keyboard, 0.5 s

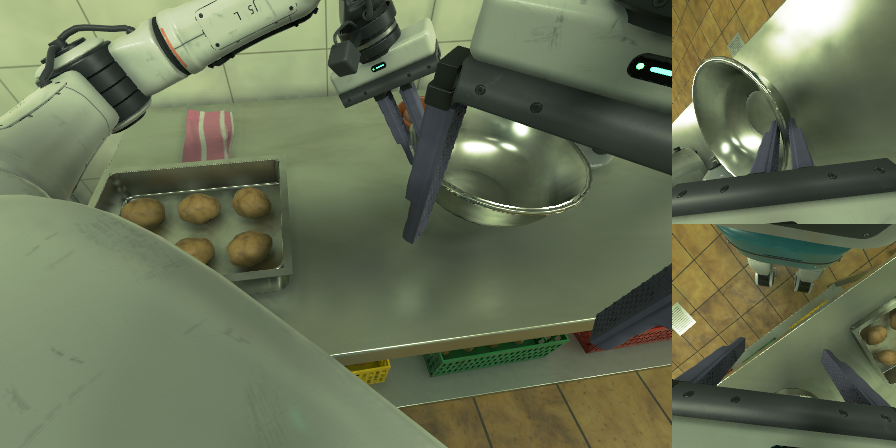R 121 201 125, 0 100 0, -80 0 60, 128. L 129 313 402, 48 87 -11, -85 49 18, 15. Camera 455, 0 77 64, 100 0 0

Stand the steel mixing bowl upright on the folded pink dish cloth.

L> a72 r19 w22 q7 l1 x15
